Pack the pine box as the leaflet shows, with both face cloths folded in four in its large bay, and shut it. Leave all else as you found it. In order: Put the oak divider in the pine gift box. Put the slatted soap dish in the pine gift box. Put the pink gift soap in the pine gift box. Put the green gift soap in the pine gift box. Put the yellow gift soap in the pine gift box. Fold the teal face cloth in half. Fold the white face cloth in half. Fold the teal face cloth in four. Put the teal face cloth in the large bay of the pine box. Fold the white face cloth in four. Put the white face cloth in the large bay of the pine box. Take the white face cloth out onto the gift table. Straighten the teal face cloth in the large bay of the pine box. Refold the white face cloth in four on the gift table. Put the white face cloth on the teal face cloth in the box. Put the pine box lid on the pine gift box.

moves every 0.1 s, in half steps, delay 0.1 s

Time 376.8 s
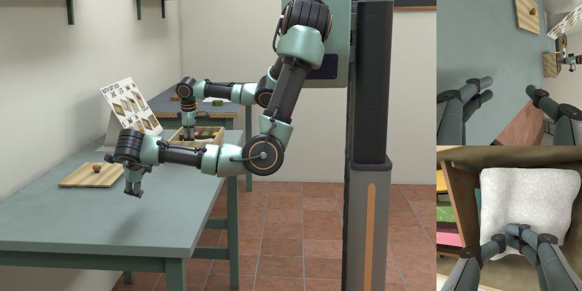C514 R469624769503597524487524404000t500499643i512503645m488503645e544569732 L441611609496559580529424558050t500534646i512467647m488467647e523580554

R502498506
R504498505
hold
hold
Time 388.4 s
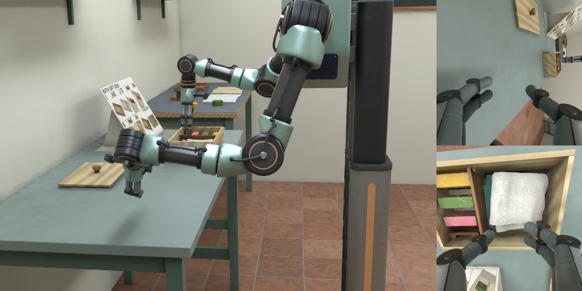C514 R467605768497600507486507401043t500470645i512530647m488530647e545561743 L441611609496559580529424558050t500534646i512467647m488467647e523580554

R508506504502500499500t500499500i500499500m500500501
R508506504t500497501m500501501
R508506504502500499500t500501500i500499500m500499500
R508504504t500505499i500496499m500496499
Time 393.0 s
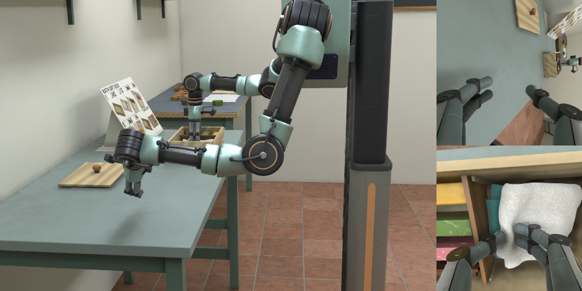C514 R474623774500600503486503401010t500487642i512515644m488514644e548563742 L441611609496559580529424558050t500534646i512467647m488467647e523580554

R501498502496500501500t500500501i500499501m500499501
R501498502494500502500t500503500i500497500m500497500
R502498503494500502500
R502500503496500501500t500506498i500494498m500494498
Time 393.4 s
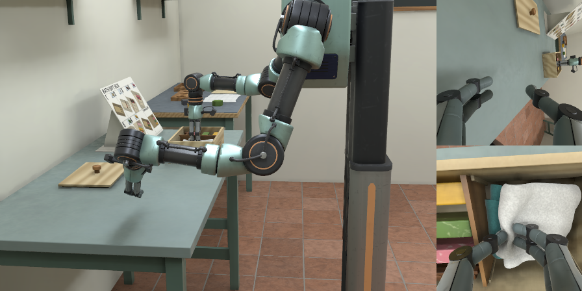C514 R474623774500600499486499401007t500489643i512513645m488513645e548562743 L441611609496559580529424558050t500534646i512467647m488467647e523580554

Rt500506498i500494498m500493498
R502498499498500501500t500506498
R503498500t500506498i500494499
Rm500494499
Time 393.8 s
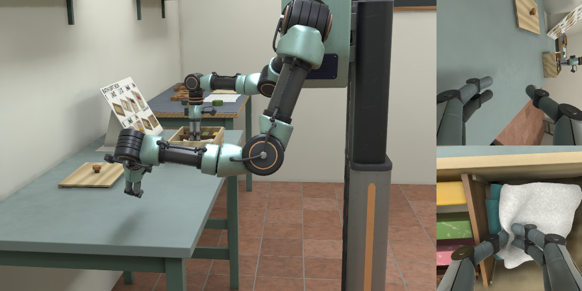C514 R474623775499600497486497401003t500491643i512511644m488511645e547561743 L441611609496559580529424558050t500534646i512467647m488467647e523580554

R501498502m500494498
Rt500507498i500494498m500493498
Rt500507497i500493497
Rm500493497
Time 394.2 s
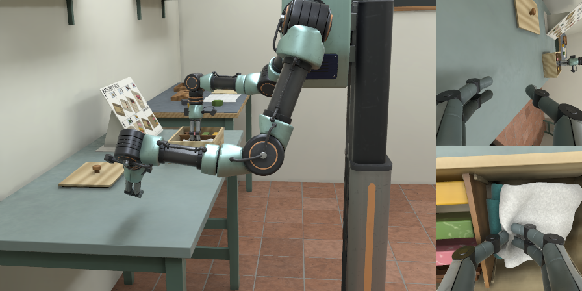C514 R474623775499600497486497401002t500492643i512510645m488510646e547561744 L441611609496559580529424558050t500534646i512467647m488467647e523580554

Rt500508497m500492498
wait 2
Ri500492498m500492497
hold
Ri500492497
Rt500509496i500492497m500491497
R502498499
R502496499502500499500i500492497
R503494498506500498500m500491496
R502490496510500500500
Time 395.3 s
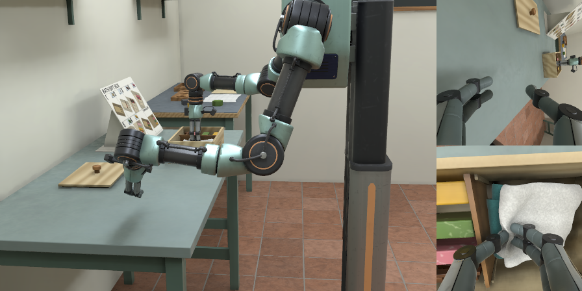C514 R474623775500600498486498401001t500491644i512510646m488510646e547561743 L441611609496559580529424558050t500534646i512467647m488467647e523580554

R502488496512500499500
R502486496513500497500
R502488496514500499500i500492497
R503488500514500499500
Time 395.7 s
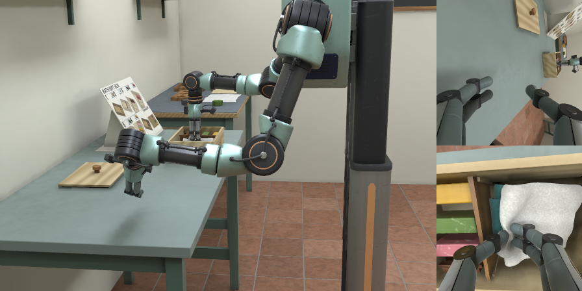C514 R474621775501600507486507401001t500491644i512509646m488509646e548562743 L441611609496559580529424558050t500534646i512467647m488467647e523580554

R502488503513500497500
R502490503510500497500
R502490503509500498500
R504490505510500500500
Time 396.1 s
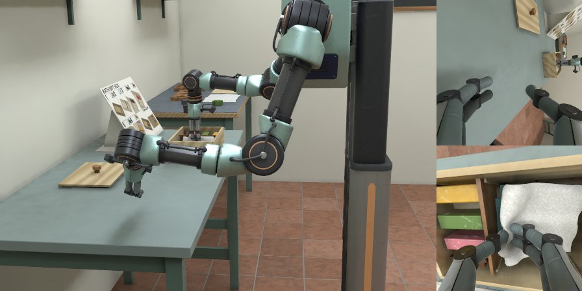C514 R475619776502599516486516402001t500491644i512509646m488509646e549564741 L441611609496559580529424558050t500534646i512467647m488467647e523580554

R504492505510500500500
R502494506509500498500
R502494509506500498500
R500494507504500499500
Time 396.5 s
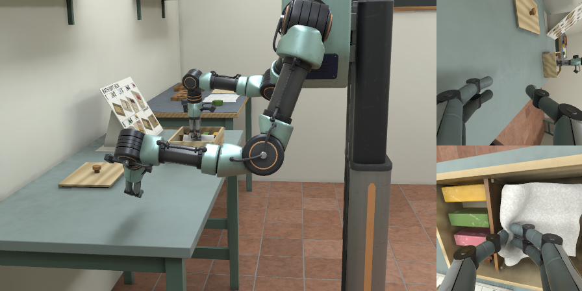C514 R475618778503597522486522403001t500491644i512509646m488509646e549564741 L441611609496559580529424558050t500534646i512467647m488467647e523580554

R501494504
hold
R503496500
hold
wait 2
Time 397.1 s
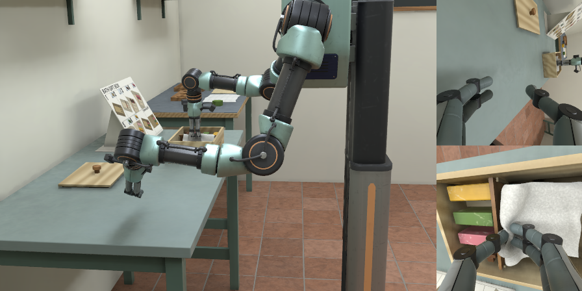C514 R475617779503597524487524404001t500491644i512509646m488509646e549564741 L441611609496559580529424558050t500534646i512467647m488467647e523580554

hold
R502498499503500500500
R500500497506500501500
R499504496509500498500
R501506494510500497500
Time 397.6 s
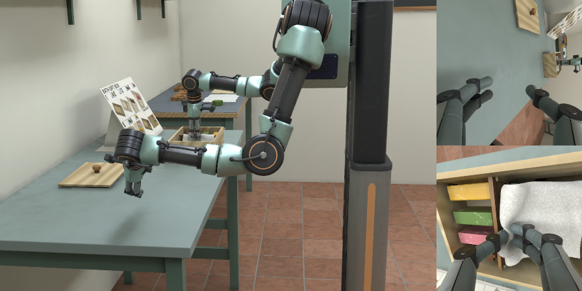C514 R474618779503596526486526404001t500491644i512509646m488509646e549565740 L441611609496559580529424558050t500534646i512467647m488467647e523580554

R501506494509500498500
R502506496510500500500
R504506495507500500500
R502504493
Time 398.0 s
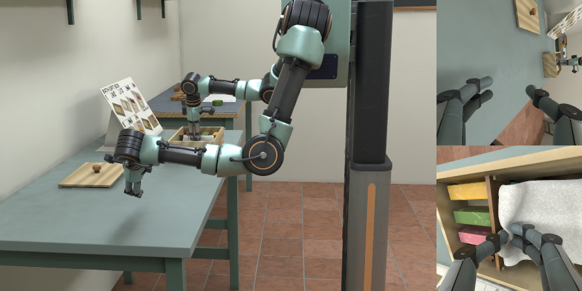C514 R474620778504594533487533407001t500491644i512509646m488509645e548567737 L441611609496559580529424558050t500534646i512467647m488467647e523580554

hold
R502500499
hold
hold
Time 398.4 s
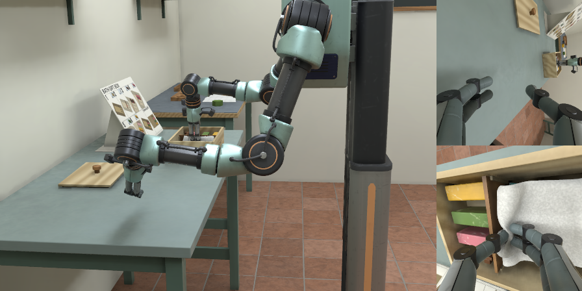C514 R474620778505594533487534407001t500491644i512509646m488509645e548568736 L441611609496559580529424558050t500534646i512467647m488467647e523580554

hold
R504496495503500500500t500508496i500494497m500494497
R504492492t500502498i500499499m500499499
R504484492496502501500t500492501i500508501m500508501
R502472496491502502500t500493501i500507501m500507501
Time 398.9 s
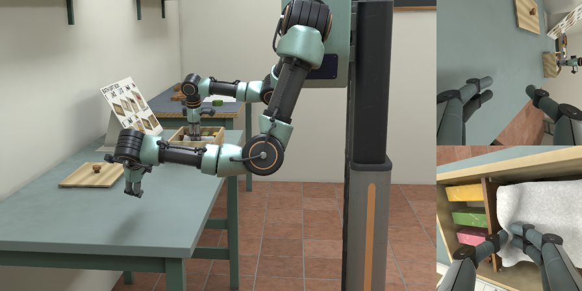C514 R475620777504594534487534407003t500490644i512509645m488509645e549568736 L441611609496559580529424558050t500534646i512467647m488467647e523580554

R500468497490500503500t500487501i500513501m500513501
R501468494488500501500t500494501i500506501m500506501
R498468491488500501500t500492500i500508500m500508500
R494470489490500503500t500496500i500504500m500504500
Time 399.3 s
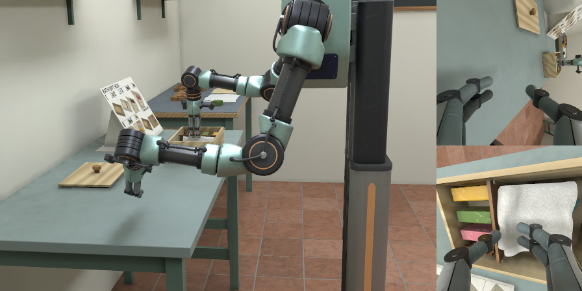C514 R474614776503596526486526405024t500479645i512520647m488520647e549565740 L441611609496559580529424558050t500534646i512467647m488467647e523580554

R492472486490500503500t500494500i500506500m500506500
R489474483490500503500t500497500
R489474483492500503500t500495500i500505500m500505500
R488476481492500503500i500504500
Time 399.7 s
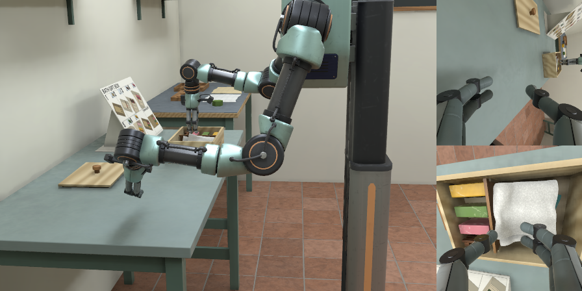C514 R472608773501598519485519403035t500473645i512525647m488526647e548563742 L441611609496559580529424558050t500534646i512467647m488467647e523580554

R487478480492500503500t500495500i500505500m500505500
R485480481492500503500
R485482481492500503500t500496500i500505500m500505500
R487484480492500503500t500496500
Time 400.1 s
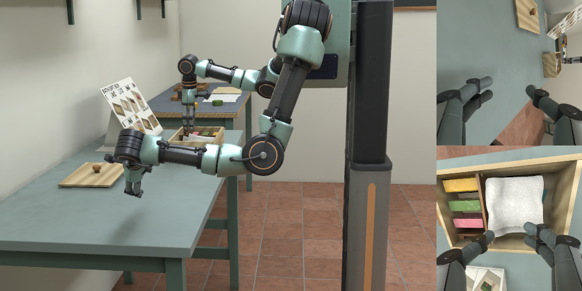C514 R469604769499599513485513402045t500468645i512530647m488530647e546562742 L441611609496559580529424558050t500534646i512467647m488467647e523580554

R488484481494500505500t500495500i500505500m500505500
R490484480494498505500
R487484480494498505500t500496500i500505500m500505500
R483482478494500505500t500496500
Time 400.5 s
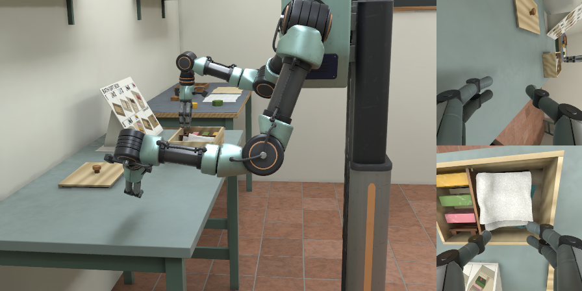C514 R466601765496600508486508401054t500464645i512535647m488535647e544561742 L441611609496559580529424558050t500534646i512467647m488467647e523580554

R483484478494500505500t500496500i500505500m500504500
R484484479496500505500t500496500m500504500
R484486479496500505500t500496500i500504500m500504500
R484488479495500506500t500496500i500504500m500504500
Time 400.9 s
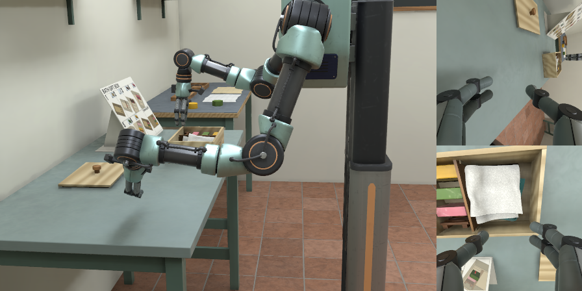C514 R461598760492600505485504401063t500459645i512540647m488540647e541562740 L441611609496559580529424558050t500534646i512467647m488467647e523580554

R487490483
R492492489497500502500
R498496494498500501500
hold
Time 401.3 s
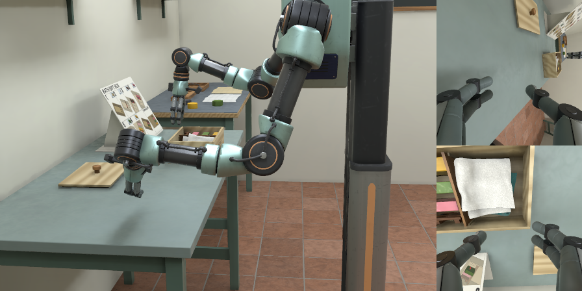C514 R458597757490599502485500401069t500456645i512543647m488542647e539562739 L441611609496559580529424558050t500534646i512467647m488467647e523580554

hold
R502498499500508500500
R500496500498518501500t500501500i500499500m500499500
R498496501497528502500
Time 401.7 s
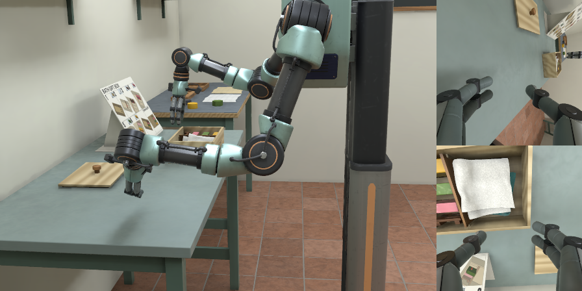C514 R458597757490599502481500402070t500456645i512543647m488543647e539562739 L441611609496559580529424558050t500534646i512467647m488467647e523580554

R498496501497534502500
R498498501496536501500t500504500i500497500m500497500
R497498502496538501500t500501500i500499500m500499500
R498498504497538502500t500504500i500497500m500497500
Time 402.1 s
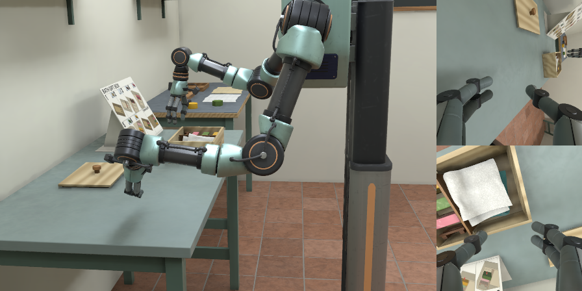C514 R458596758489599502457497410066t500458645i512541647m488541647e538562739 L441611609496559580529424558050t500534646i512467647m488467647e523580554

R500498503497536502500t500501500i500499500m500499500
R497498502496536501500
R495498504496538501500t500501500
R495498504496538501500t500499500i500499500
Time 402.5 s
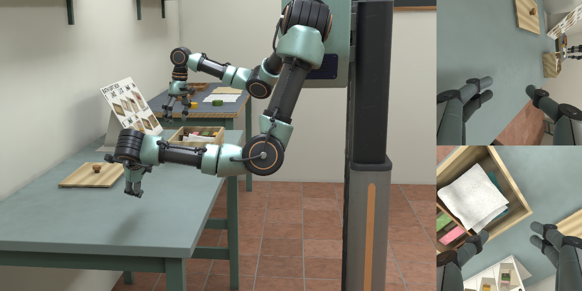C514 R456596759489599502433494426063t500460645i512540647m488540647e537561739 L441611609496559580529424558050t500534646i512467647m488467647e523580554

R497498502497536502500t500501500
R497498502497536502500m500499500
R497498502496538501500
R497496502496538501500t500504500i500497500m500497500
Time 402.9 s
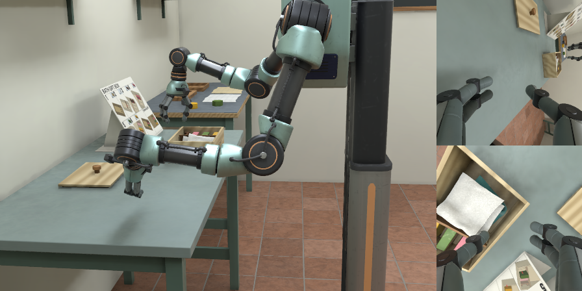C514 R455597760488599502415491447062t500460645i512540647m488540647e536561739 L441611609496559580529424558050t500534646i512467647m488467647e523580554

R498496501496538501500t500501500
R500496503496536501500t500504500i500497500m500497500
R498496504496536501500t500501500i500499500m500499500
R498496504497536502500t500501500i500499500m500499500
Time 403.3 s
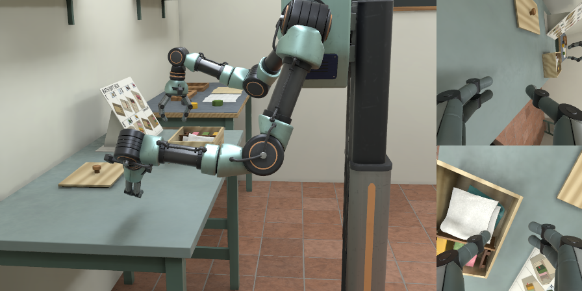C514 R454596761489599502404489474057t500463646i512537647m488537647e535560738 L441611609496559580529424558050t500534646i512467647m488467647e523580554

R498498501497536502500
R500498503496538501500i500499500m500499500
R500498503494538502500t500501500
R498500504494536502500t500504499i500497499m500497499
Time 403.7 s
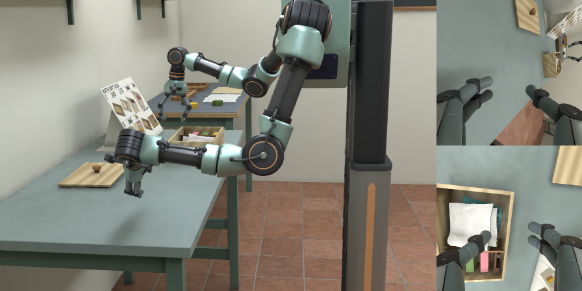C514 R454596761488599502401488502056t500463646i512536647m488537647e534560738 L441611609496559580529424558050t500534646i512467647m488467647e523580554

R498502504496536501500t500501500i500498500m500498500
R497500502496538501500t500503500i500497500m500497500
R497500502496538501500t500500501i500500501m500500501
R498498504496536501500i500499500m500499500
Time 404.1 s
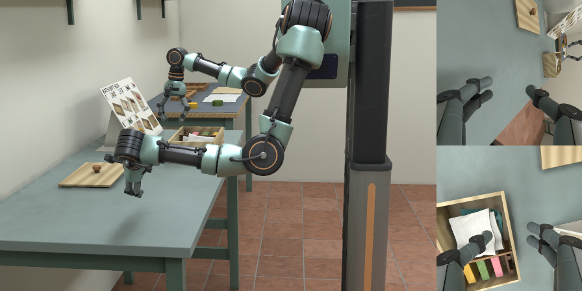C514 R453597762488599501406488530051t500466645i512534647m488534647e533560738 L441611609496559580529424558050t500534646i512467647m488467647e523580554

R498498504496536501500m500499500
R498498504496538501500
R497498502497538500500i500499500
R498498501496536498500m500499500
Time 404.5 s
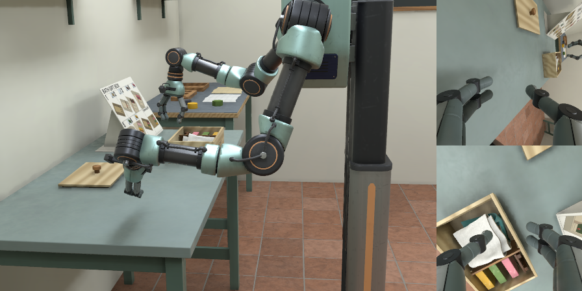C514 R452597764488599502418489556051t500466646i512534647m488533647e532559738 L441611609496559580529424558050t500534646i512467647m488467647e523580554

R498498501496536498500t500502499
R498498501497538500500t500501500i500499500m500499500
R498500501497538500500
R498500504497536500500i500499500m500499500
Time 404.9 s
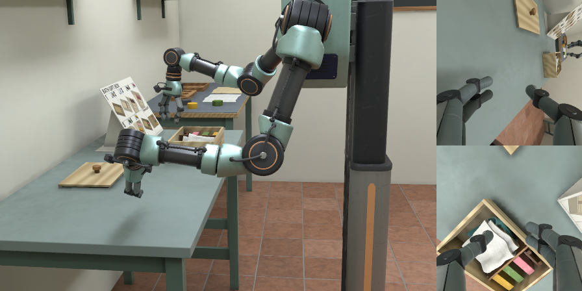C514 R451597764490599502437492577049t500467646i512533647m488533647e530558737 L441611609496559580529424558050t500534646i512467647m488467647e523580554

R498500504496536501500t500501500
R500500503494538499500i500499500m500499500
R501498504496536498500
R501500504497538500500i500499500m500499500
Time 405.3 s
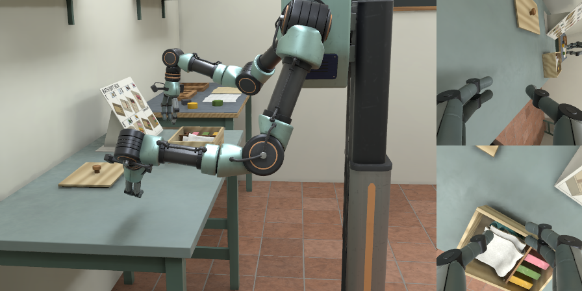C514 R450598765491600501461496592048t500467646i512532647m488532647e528558737 L441611609496559580529424558050t500534646i512467647m488467647e523580554

R500502503497538500500
R500500503496536498500
R500498503496536498500t500502500i500499500m500499500
R497500502497536500500t500501500
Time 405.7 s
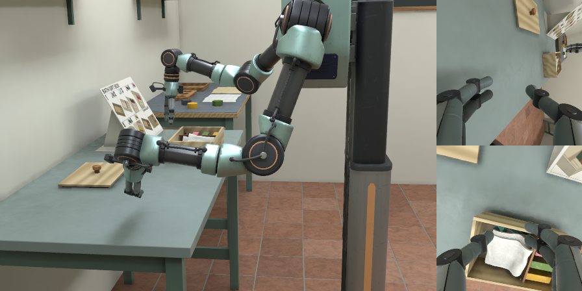C514 R450599766492600501488498599047t500467646i512531647m488531647e527557737 L441611609496559580529424558050t500534646i512467647m488467647e523580554

R497500502497536500500
R500500503499528498500
R501498502499520498500
R502498499
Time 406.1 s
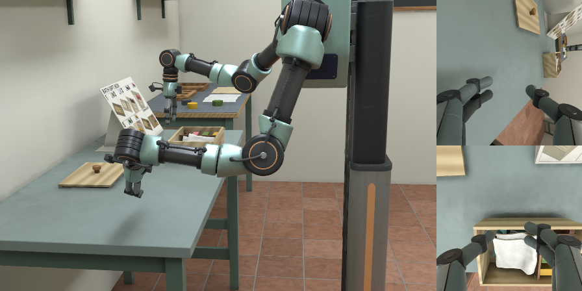C514 R449599767494600501511500599046t500468646i512531647m488531647e525556736 L441611609496559580529424558050t500534646i512467647m488467647e523580554

hold
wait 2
R504498499t500503500i500498500m500498500
R509500498t500506498i500496499m500495499
R513500497498502501500t500503500i500498500m500498500
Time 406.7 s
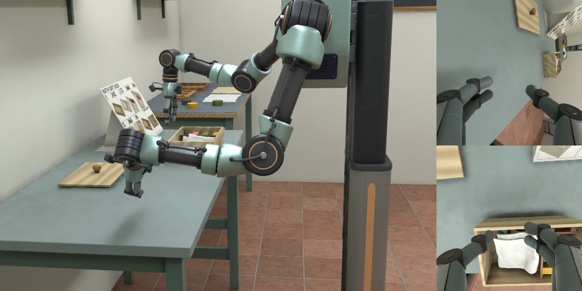C514 R449599767494600500514501599045t500469646i512531647m488531647e525555736 L441611609496559580529424558050t500534646i512467647m488467647e523580554

R514502499t500502500i500498500m500498500
R514504502t500502500m500499500
R513502500499500498500t500507498i500494499m500494499
R513502500t500501500i500499500m500499500
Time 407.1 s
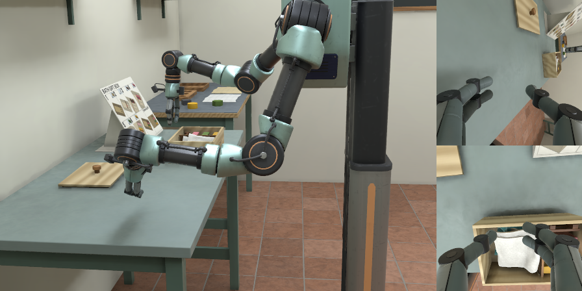C514 R451600767493600500515501599038t500473645i512528647m488528647e528557737 L441611609496559580529424558050t500534646i512467647m488467647e523580554

R514504499t500504499i500496499m500497499
R514504499498498501500t500498501i500501500m500501500
R512502499t500503500i500497500m500497500
R511502502497500500500t500500501i500499501m500499501
